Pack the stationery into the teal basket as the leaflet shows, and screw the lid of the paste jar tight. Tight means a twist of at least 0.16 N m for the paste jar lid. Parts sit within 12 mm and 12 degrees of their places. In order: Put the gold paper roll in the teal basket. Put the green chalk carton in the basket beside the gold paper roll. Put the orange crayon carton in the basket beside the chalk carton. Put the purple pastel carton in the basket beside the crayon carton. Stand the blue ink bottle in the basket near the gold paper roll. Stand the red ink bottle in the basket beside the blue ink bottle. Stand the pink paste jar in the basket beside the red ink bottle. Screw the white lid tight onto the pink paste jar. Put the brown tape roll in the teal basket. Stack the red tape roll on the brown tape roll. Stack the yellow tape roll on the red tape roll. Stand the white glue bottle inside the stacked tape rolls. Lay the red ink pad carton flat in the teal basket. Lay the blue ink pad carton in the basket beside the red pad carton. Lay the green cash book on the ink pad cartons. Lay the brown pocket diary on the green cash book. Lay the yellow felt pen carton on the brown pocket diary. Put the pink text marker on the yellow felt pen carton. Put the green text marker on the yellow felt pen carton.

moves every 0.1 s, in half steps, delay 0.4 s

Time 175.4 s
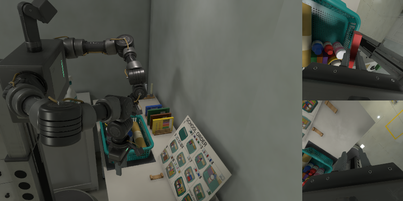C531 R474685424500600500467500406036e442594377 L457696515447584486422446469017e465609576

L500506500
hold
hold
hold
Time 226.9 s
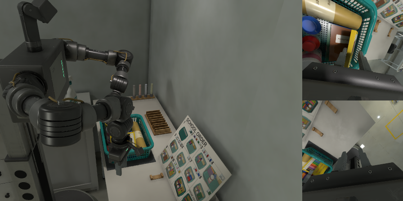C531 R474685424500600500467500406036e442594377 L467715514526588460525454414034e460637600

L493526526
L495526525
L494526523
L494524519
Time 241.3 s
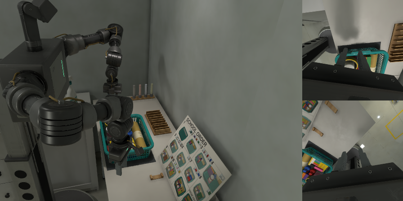C531 R474685425500600501467500406036e442594377 L443705587500600499600500500032e442608639

L470526609500438500500
L468524608500440500500
L466524609501438502500
L467526607502440499500
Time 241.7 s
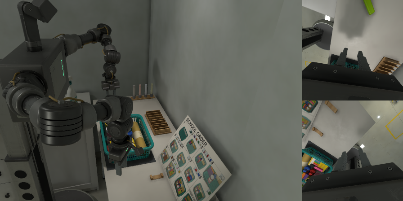C531 R474685425500600501467500406036e442594377 L436711609500600500591500543032e419613658

L470534600502442499500
L477554579500454500500
L486568552500468500500
L492562529502482499500
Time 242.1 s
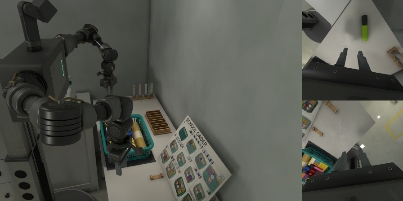C531 R474685425500600501467501406036e442594377 L429716631500600499564501577032e394617669

L496542511502492499500e505520497
L498520501
hold
hold
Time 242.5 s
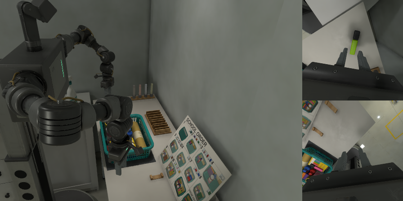C531 R473685425500600500467500406036e442594377 L425727646500600499538501592032e382621671

hold
hold
L500506500500500500512
L500512500
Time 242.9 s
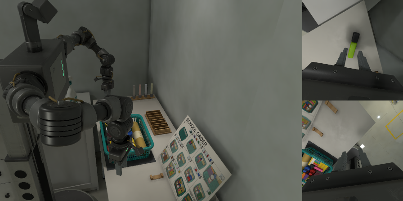C531 R474685425500600500467500406036e442594377 L425731647500600500537500593032e383623671

L498522501
L501530502
L501538502
L501542502
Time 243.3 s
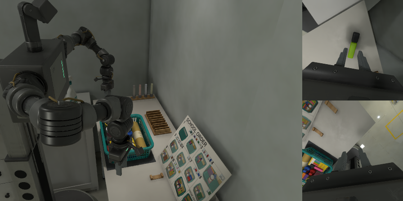C531 R474685425500600500467500406036e442594377 L424732647500600500537500593034e383623671

L499538503
L498528501
L497516499
L497508499
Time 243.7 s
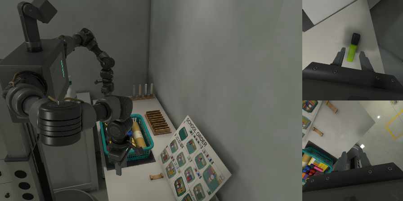C531 R474685425500600500467500406036e442594377 L425738647500600500537500593044e386625670

L500504500
L500502500
hold
hold
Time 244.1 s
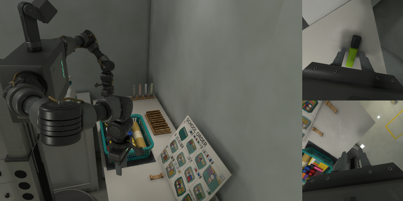C531 R474685425500600500467500406036e442594377 L424744647500600500537500593044e389628669

L500498500500500500469
hold
hold
hold
hold
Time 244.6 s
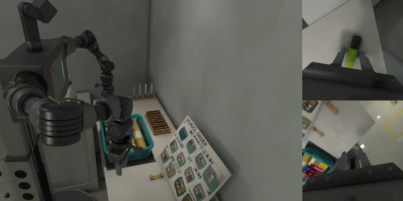C531 R474685425500600500467500406036e442594377 L424744647500600500537500593044e389628669

hold
hold
hold
L499494498
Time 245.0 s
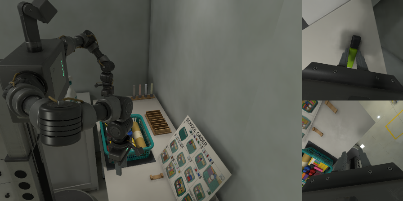C531 R474685425500600500467500406036e442594377 L424744647500600500537500593023e389628669

L499486498
L497464499
L497442499
L498420501
L504404503501502502500
L504392498501504502500
L504390487501508502500
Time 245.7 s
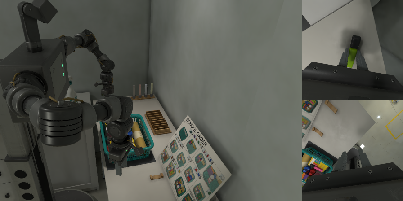C531 R474685425500600500467500406036e442594377 L424742647500600500537500593023e387627670

L509406460501522502500
L516426429499536503500
L526448406499546503500e579480491
Re500496500 L535466392498552501500e607478481
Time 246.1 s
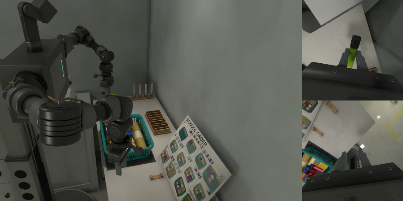C531 R474685425500600500467500406036e442594377 L424722647501600500538500593023e378621671

L540480388500556500500e625472472
L534486391500556500500e629474459
L533484389498556501500e636466442
L529486389498556501500e635464429
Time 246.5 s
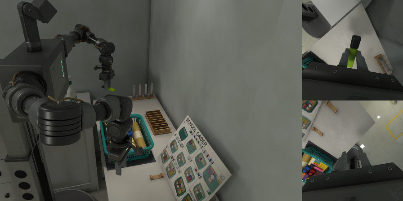C531 R473685425500600500467500406036e442594377 L427706635500600500557500582023e384618671

L532486392498556501500e627470420
L534488395500554500500e617476416
L533486393498556501500
L529482389498556501500
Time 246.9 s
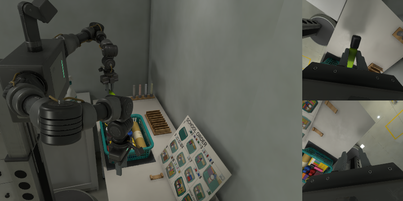C531 R474685425500600500467500406036e442594378 L434703615500600500581499558023e410612663

L528482387498556501500e591478391
L531482388500556500500e582462380
L533484393499554498500e565462389
L532484396499554498500e552472395
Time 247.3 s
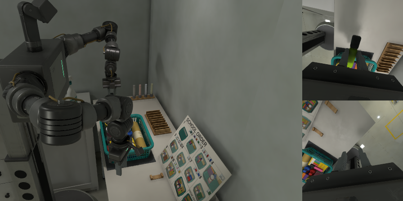C531 R474685425500600500467500406036e442594378 L441700594500600501597500523023e435606645

L532484399498556501500e541482400
L532484396498556501500
L535484392500556500500
L536484390499554498500
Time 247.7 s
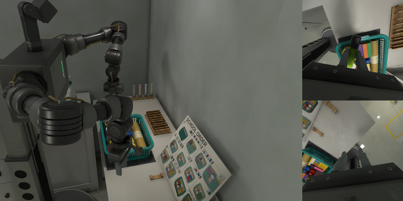C531 R474685424500600500467500406036e442594378 L448696568500600500598500478023e452600622

L534482391499554498500
L531482392499554498500e510484401
L527490394499554498500e506488396
L525504395498554501500e502500398
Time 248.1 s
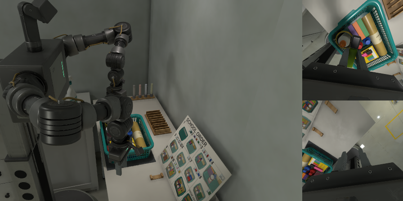C531 R474685425500600500467500406036e442594378 L454693550499600500584501446023e460597601

L524536410498548501500e502524407
L522566428499538498500e505556426
L514592457499524498500
L505604484
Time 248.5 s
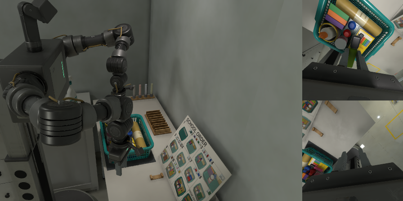C531 R474685424500600500467500406036e442594378 L461690528500600501558501418023e463594580

L501606502
L497596508499500498500
L498570505
L498542501
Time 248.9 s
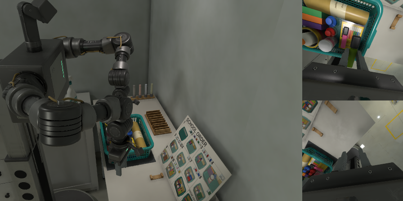C531 R474685424500600501467501406036e442594378 L466701509499600501528501404023e463604563

L500520500
hold
hold
hold
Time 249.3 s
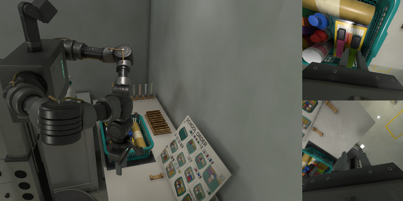C531 R474685425500600500467500406036e442594378 L466720509499600500527500404023e464618561

hold
L502504499
L504508498
L504516498
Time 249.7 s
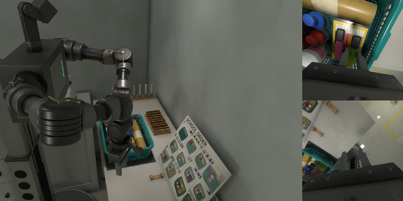C531 R474685424500600501467501406036e442594378 L466722509500600500527500404023e464620561

L505522497
L504524498
L499520498
L500514500
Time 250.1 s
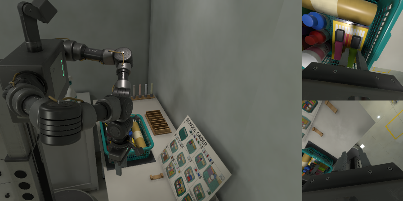C531 R474685424500600500467500406036e442594378 L466723509500600500527500404023e464621560

L500508500
Le499510507
hold
hold
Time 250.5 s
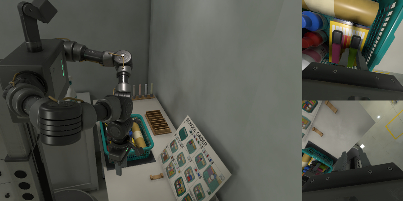C531 R474685425500600500467500406036e442594378 L467728509500600500527500404023e463624559

hold
hold
L500498500500500500515
L500498500500500500509
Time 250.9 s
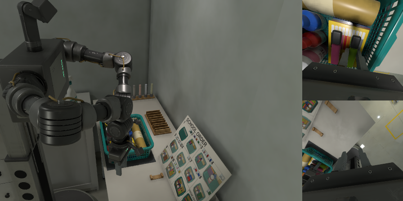C531 R474685424500600501467501406036e442593378 L467729509500600500527500404023e463626560

L500500500
hold
hold
hold
hold
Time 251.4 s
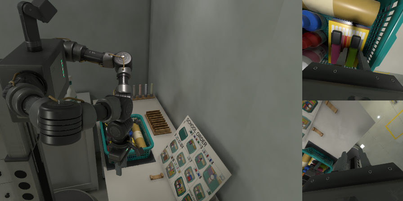C531 R474685424500600500467500406036e442594378 L467729509500600500527500404038e463626560

hold
L500490500
L501478502
L507456510
L514438524
L532418542
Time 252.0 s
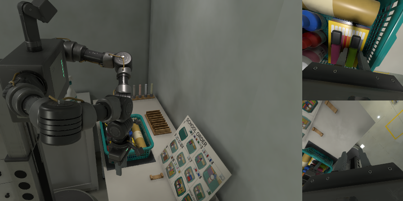C531 R474685424500600500467500406036e442594378 L467729509500600500527500404032e463626560

L543408559
L549400569e501416573
L547398575e494414572
L548396572e488414569
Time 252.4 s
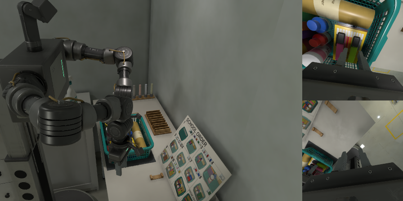C531 R474685424500600501467501406036e442594378 L469719511500600500527500404032e464620563

L547396566
L545404558
L545412553
L535434543
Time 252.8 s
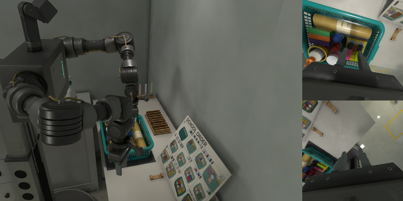C531 R474685425500600500467500406036e442594378 L479698526500600500527500404032e464604577

L522460529
L510482515
hold
hold
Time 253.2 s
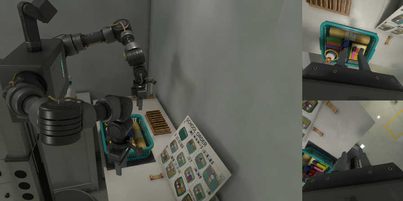C531 R474685425500600500467500406036e442594378 L488679537500600500527500404032e461590587

hold
hold
hold
hold
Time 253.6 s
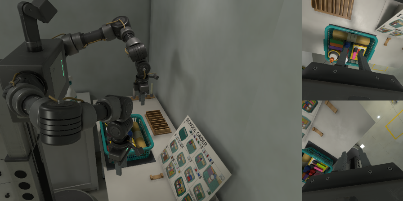C531 R474685425500600500467500406036e442594378 L490676540500600500527500404032e459586590

hold
hold
hold
hold
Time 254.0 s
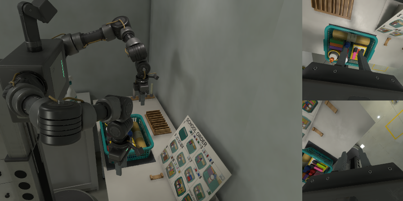C531 R474685425500600500467500406036e442594378 L490676540500600500527500404032e459586590

hold
hold
hold
hold
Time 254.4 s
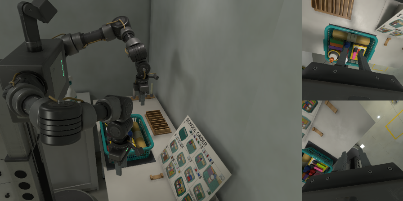C531 R474685424500600500467500406036e442594378 L490676540500600500527500404032e459586590

done
